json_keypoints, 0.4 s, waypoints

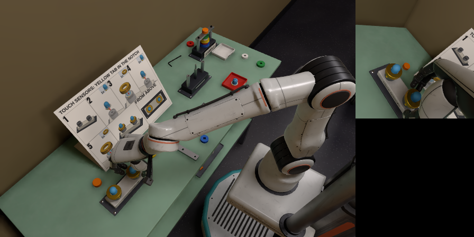R 497 346 912, -1 -3 -100, 94 34 -2, 60, tips 21 26 176, 34 107 178, 9 107 178, -14 57 94, -30 55 84. Camera 134 556 1749, 35 -47 -81, -82 -57 -2
{"arm": {"points": [498.5, 349.5, 1032.2, 459.5, 332.8, 913.1, 534.6, 359.7, 911.5], "thumb": [20.8, 25.8, 176.4], "index": [33.6, 107.2, 178.0], "middle": [9.2, 106.7, 178.1], "ring": [-13.9, 57.1, 93.7], "little": [-30.2, 55.2, 84.4]}}

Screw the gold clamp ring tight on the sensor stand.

{"arm": {"points": [499.1, 346.7, 1033.9, 470.6, 315.3, 914.6, 525.0, 374.5, 913.2], "thumb": [20.9, 25.3, 176.4], "index": [33.4, 107.5, 178.0], "middle": [9.4, 107.3, 178.2], "ring": [-14.0, 57.4, 93.0], "little": [-30.5, 55.9, 83.6]}}
